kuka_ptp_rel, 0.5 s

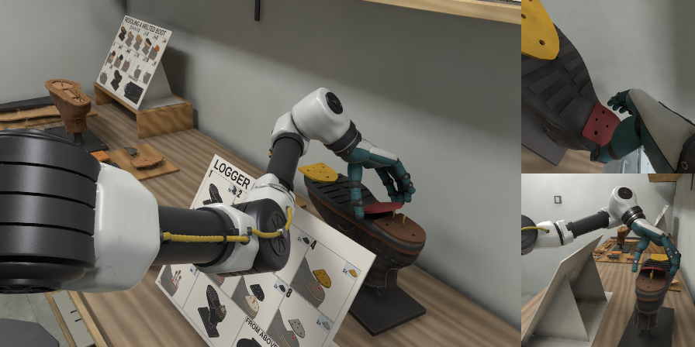R joints 45 34 55 -19 -90 29, 461 -652 211, -41 -21 -89, 45 -90 1, 86, tips 15 -3 124, 21 99 125, 4 97 125, -13 98 121, -28 98 106. Torso joints 405. Base. Camera -297 -311 658, 89 -13 -44, -12 -99 4

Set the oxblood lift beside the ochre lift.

PTP_REL {A1 -1.51, A2 0.13, A3 1.53, A4 -0.11, A5 0.44, A6 0.45}
GRIP(86.6)
SET_index({index_x 0.0, index_y -1.2, index_z 0.8})
